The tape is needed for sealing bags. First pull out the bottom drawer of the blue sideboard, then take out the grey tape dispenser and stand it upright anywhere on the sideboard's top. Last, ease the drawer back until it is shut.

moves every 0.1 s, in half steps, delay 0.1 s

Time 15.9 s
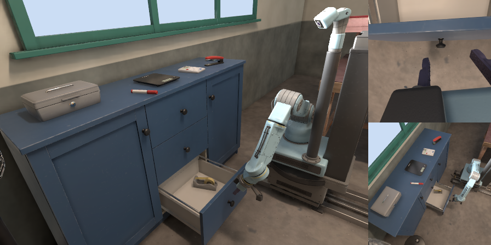C526 R547699454461590521548500588072e606589477

R461454567496488490500
R449478585498494494500
R445492591
R443498595500498500500
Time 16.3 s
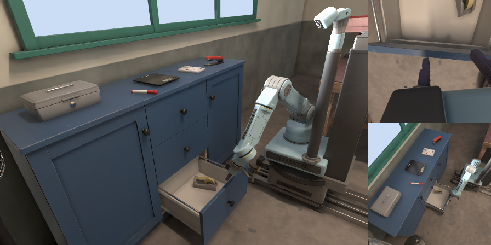C526 R537692471464592517542500591072e598581492

R443502595500498500500
R445506593498498498500
R449516591498496496500
R451534589498496496500
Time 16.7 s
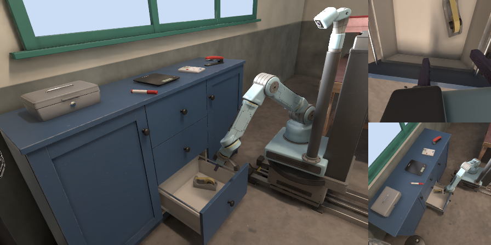C526 R525694492465593515540500592072e589581505

R457554579498494494500
R467574567498492492500
R477588552496492492500
R487594536496492490500e449572541
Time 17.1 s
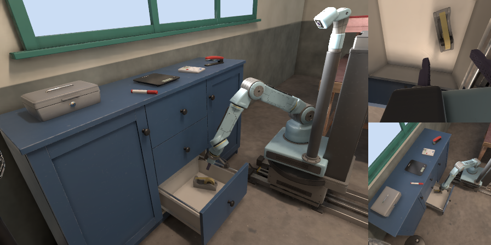C526 R518709507470595511535500594072e577593516

R492592528498492490500e455572537
R498572518498494494500e468558524
R500550510498496496500e480540514
R498526506
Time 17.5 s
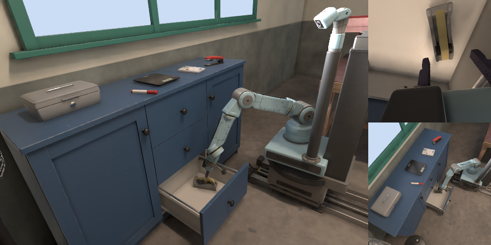C526 R517726511475597508530500595072e570606523

R498508502
hold
hold
R500518498500502500500
R498540496
